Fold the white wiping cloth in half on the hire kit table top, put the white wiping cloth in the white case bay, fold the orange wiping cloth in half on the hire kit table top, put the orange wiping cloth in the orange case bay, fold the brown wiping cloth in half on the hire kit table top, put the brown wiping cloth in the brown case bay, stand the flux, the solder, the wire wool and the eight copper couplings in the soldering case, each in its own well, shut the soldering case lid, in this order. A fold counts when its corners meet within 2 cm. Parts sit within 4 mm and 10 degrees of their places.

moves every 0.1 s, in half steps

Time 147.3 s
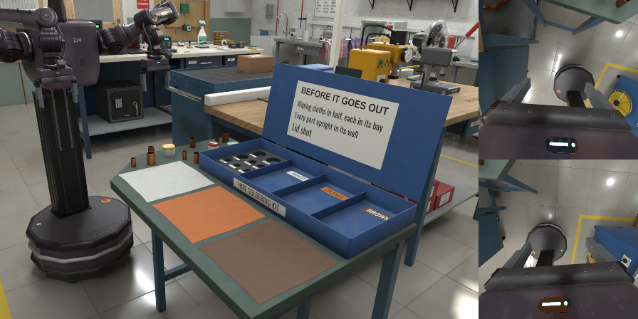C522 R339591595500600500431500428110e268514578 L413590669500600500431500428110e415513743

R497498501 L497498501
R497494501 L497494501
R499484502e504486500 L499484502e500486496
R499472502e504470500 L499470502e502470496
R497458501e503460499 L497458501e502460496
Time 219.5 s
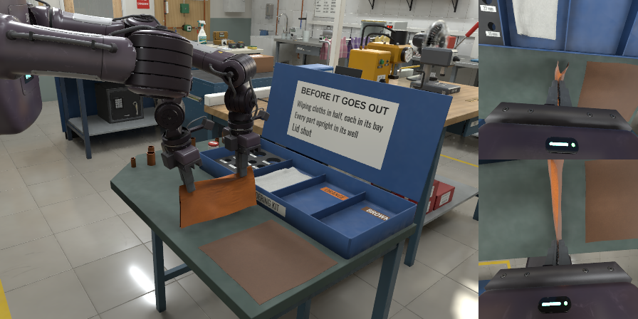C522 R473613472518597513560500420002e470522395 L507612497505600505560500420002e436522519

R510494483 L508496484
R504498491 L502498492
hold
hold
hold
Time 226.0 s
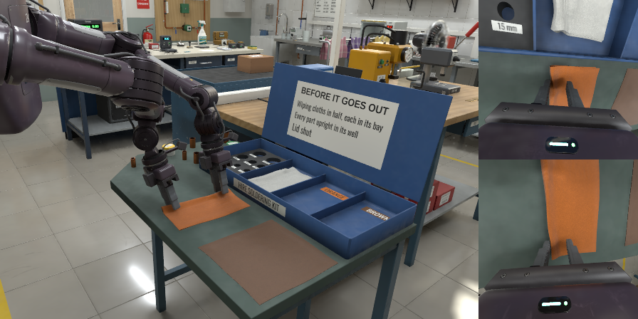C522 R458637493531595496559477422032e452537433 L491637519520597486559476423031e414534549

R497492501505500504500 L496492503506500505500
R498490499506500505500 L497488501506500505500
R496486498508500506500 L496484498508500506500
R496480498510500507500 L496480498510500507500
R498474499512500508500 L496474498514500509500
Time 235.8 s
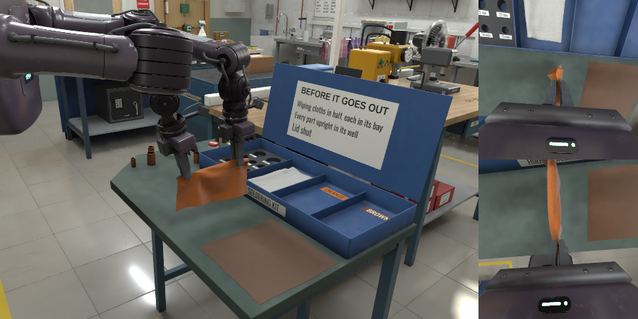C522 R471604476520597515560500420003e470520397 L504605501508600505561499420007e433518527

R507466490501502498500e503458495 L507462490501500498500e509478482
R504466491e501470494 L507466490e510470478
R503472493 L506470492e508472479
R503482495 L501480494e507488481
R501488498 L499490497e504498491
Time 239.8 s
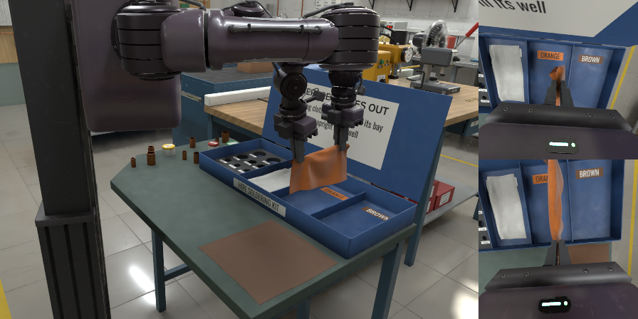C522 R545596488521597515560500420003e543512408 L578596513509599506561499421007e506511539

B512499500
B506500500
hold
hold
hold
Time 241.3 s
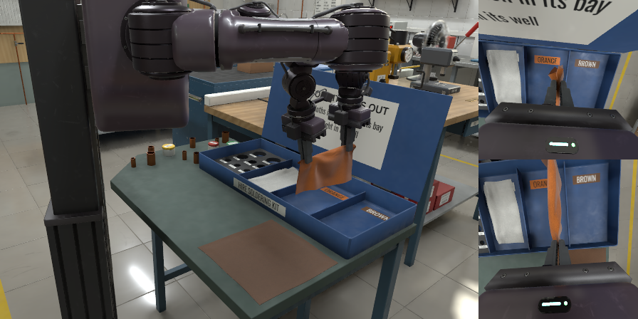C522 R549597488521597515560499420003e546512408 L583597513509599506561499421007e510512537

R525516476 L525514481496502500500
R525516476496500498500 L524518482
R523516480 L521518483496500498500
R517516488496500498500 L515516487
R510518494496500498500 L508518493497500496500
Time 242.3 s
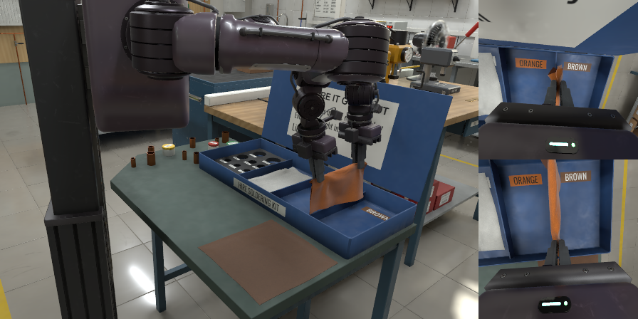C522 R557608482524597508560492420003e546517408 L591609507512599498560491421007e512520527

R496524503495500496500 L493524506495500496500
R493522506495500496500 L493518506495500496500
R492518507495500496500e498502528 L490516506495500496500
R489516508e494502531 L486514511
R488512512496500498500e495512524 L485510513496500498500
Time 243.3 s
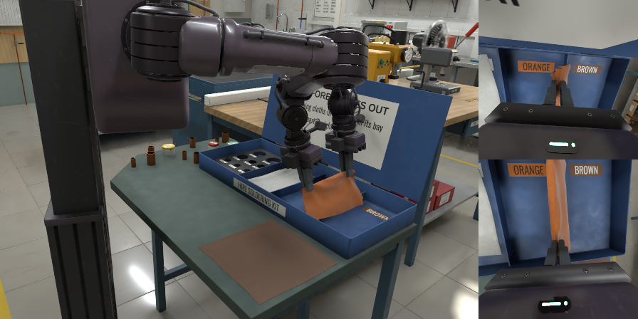C522 R552618489529596501559483421003e543521422 L586618514518598492560483422007e506525543

R484512515 L484514515
R487514514499500497500 L486514516499500497500
R487516514499500497500 L484512515499500497500
R487514514498500499500 L484510515498500499500
R485512513498500499500 L484512515498500499500
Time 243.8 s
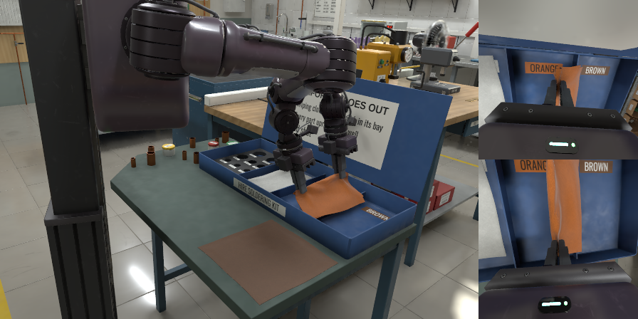C522 R549622494531595500559481422003e541525429 L582622519519598490559480422007e502527549

R485514513498500499500 L486514511
R485514513 L488514512498500499500
R488514512 L488514512e493502506
R490516511 L485516513
R489516510 L488516512
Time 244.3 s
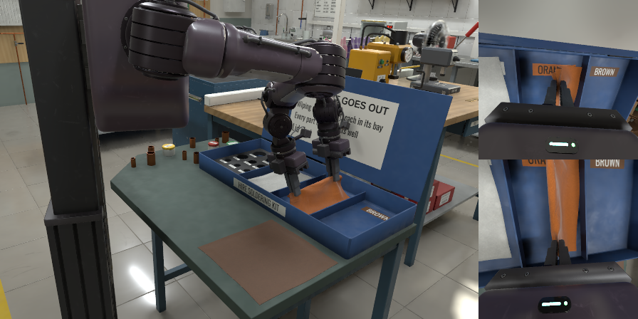C522 R545627498531595499559480422003e538528434 L579627523519597488559479422007e500529553

R487516509 L489518510
R488518512 L490518511
R490518511 L488518512
R489518508 L488518512
R489518508 L489516510
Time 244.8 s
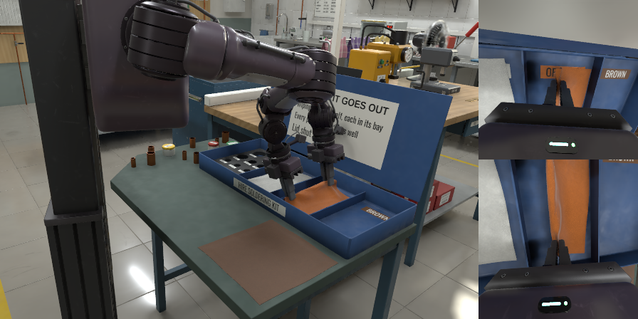C522 R543632501531595499559480422003e535532438 L576632527519597488559479422007e498531555

R489518510 L489516510
R490514513 L489516510
R491510509 L489512508
R493508506 L493508506
hold
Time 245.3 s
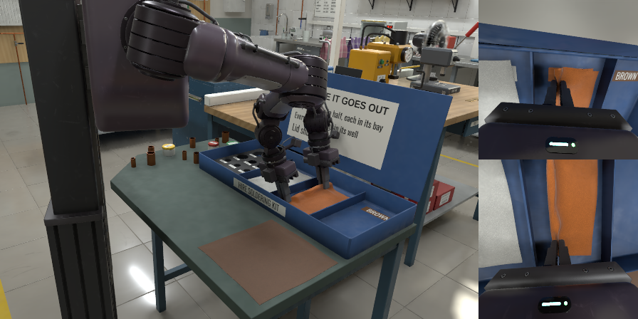C522 R540636505531595499559480422003e532535442 L574637530519597488559479422007e496533556

R499500497 L498500499
hold
hold
R499498497499500497515 L498496499501500498500
R498498499 L498496499501500498512
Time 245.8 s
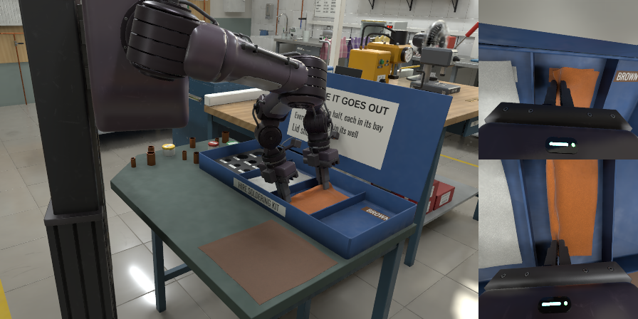C522 R540637504531595499559479422003e532535442 L574637530520597489559479422007e496533556

L498494499
R500496500500500500525 L499494497500500500521
R498494499502500501500 L499492497502500501500
R498492499504500502510 L498492499504500502517
R498492499504500502500 L496492500505500503500
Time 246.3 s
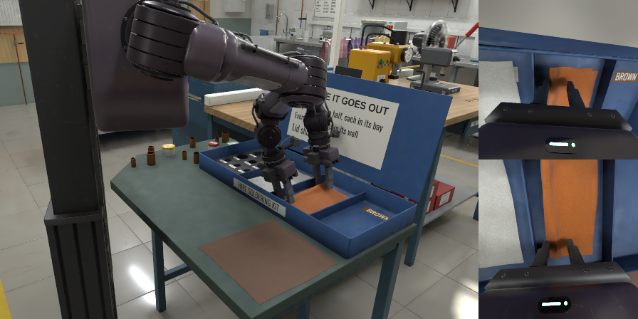C522 R540636505531595499559480422037e532535442 L574635530519598490559480422036e496533556

R496490498505500503500 L496490500505500504500
R496484498508500506500 L496484498506500505500
R499480497510500507500e517484477 L496480498510500507503
R502476496510500507500 L498474495512500508500
R501474494509500509503 L500470496512500508500
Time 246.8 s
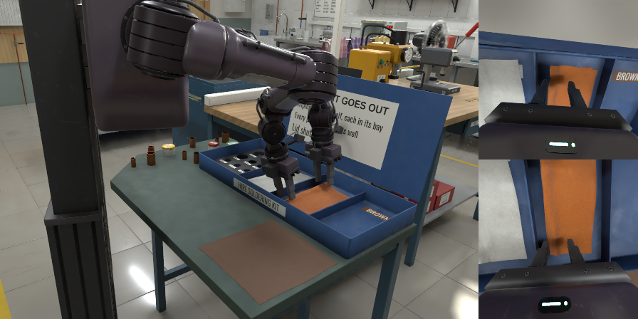C522 R540632505526596506560489421037e536531436 L574631530514599497560489421039e500530553

R501474494510500507500 L500474496510500507500
R502476492508500506500 L501476494506500505500
R504478491506500505500 L501478489506500505500
R505478489505500504500 L503478488505500504504
R507480486504500502500 L507480486504500502500
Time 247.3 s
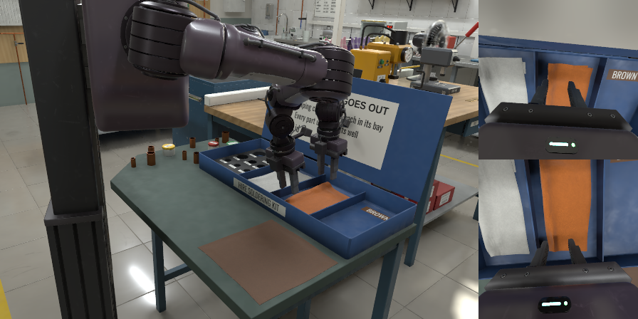C522 R541625503521597513560498420040e541529428 L575625529508600504560498420039e504527547

R508482484504500502500 L505482485504500502500
R506486487 L505484485
R504490491 L505488489502500501497
R502494496
L498496499
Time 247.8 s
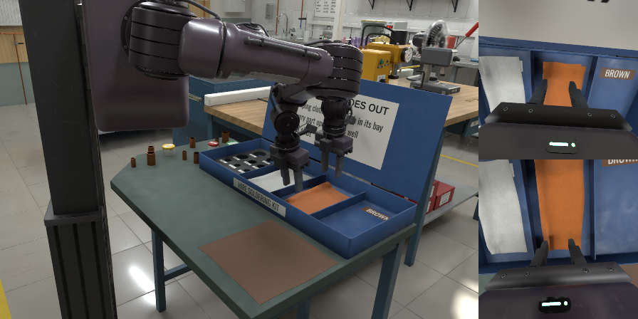C522 R543622501520597515560500420040e542527423 L577622526507600506560500420043e506525544

L498498499500500500507
L496498498
hold
hold
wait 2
L498498499
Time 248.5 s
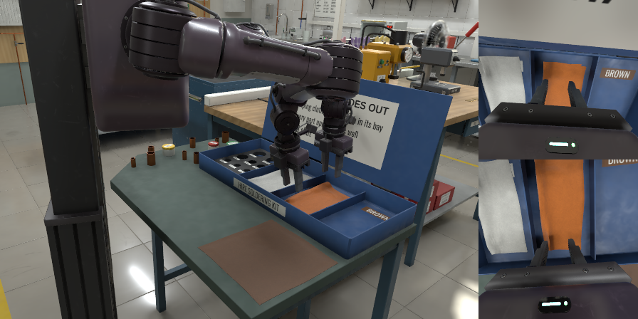C522 R543622501520597514560499420040e542527423 L577622526507600505560500420040e506525544

Le502518492
Le496534494
Le494538495
Le495536491
Le494536490
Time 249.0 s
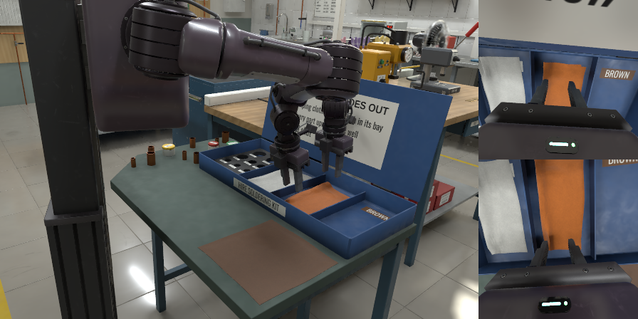C522 R543622501520597514560500420040e542527423 L577622526507600505560500420040e504533544

Le494536488
Le495534487
Le497530483
Le495530482
Le495530482
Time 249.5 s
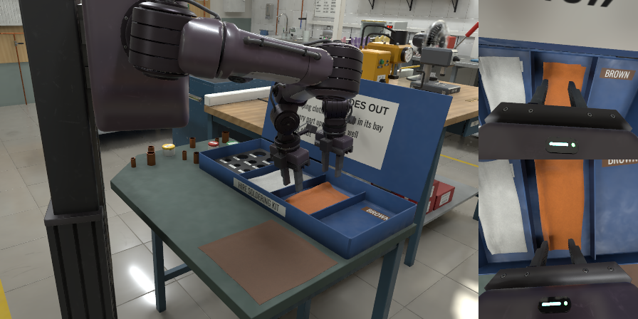C522 R543622501520597514560500420040e542527423 L577622526507600505560500420040e501542542

Le495528482
Le496526480
Le496526480
Le494526480
Le495526478
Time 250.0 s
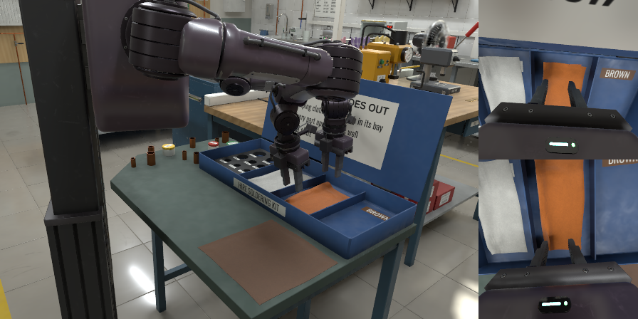C522 R543622501520597514560500420040e542527423 L577622526507600505560500420040e499550538

Le495524478
Le493524477
Le491524476
Le491524476
L500500496e495518478
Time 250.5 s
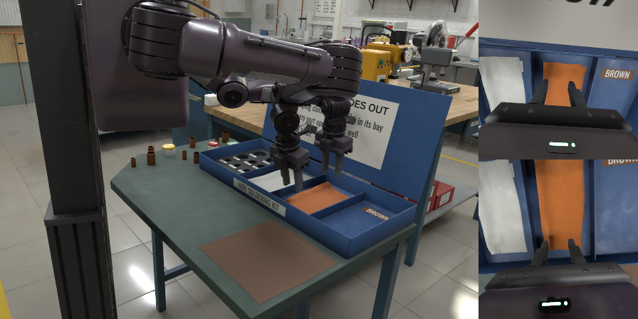C522 R543622501520597514560499420040e542527423 L577622526507600505560500420040e496558532

L504504491e501506483
L511510485502500501500
L517518477504500502500
L524520474504500502500
L523522475504500502500
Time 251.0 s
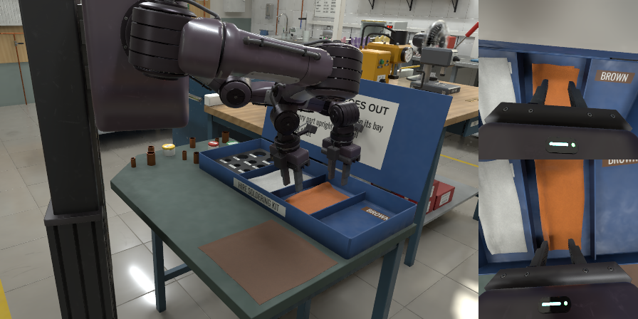C522 R543622501520597514560499420040e542527423 L582627521505600507560503420040e499557528

L517522479
L510520483502500501500
L508518488
L503516495
L498514499501500498500
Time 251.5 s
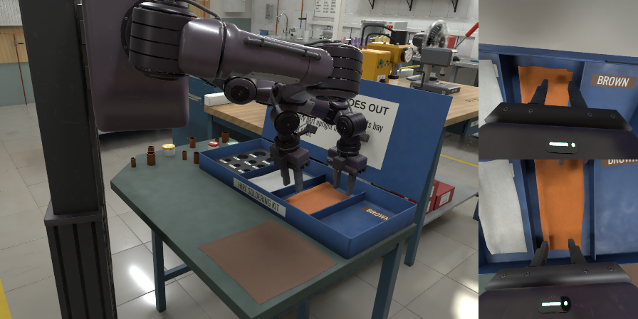C522 R543622501520597514560500420040e542527424 L585633518504600508560504420040e502553524

L496514500
L494514499
L495510497
L495508497
L494506499
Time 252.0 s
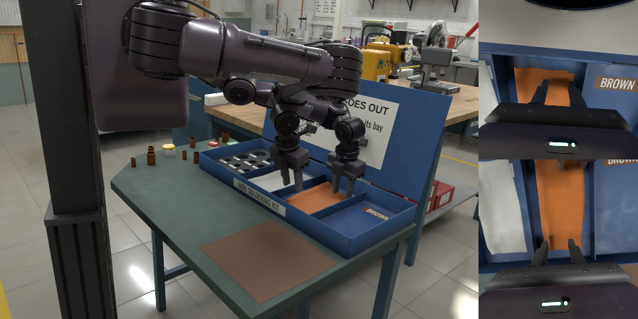C522 R543622501520597514560500420040e542527423 L585637518504600509560504420040e502553523

L494504499
hold
L496498498
hold
hold
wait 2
